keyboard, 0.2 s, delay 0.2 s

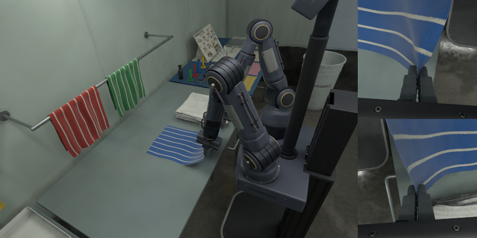R 156 821 955, -15 98 9, -86 -18 48, 2. L 50 820 758, -15 98 8, 86 17 -47, 3. Base. Camera 1772, -7 61 79, 99 11 0

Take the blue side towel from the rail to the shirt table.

R> a12 w7 k1 l2 x2 L> a11 f1 w6 k1 l1 z2
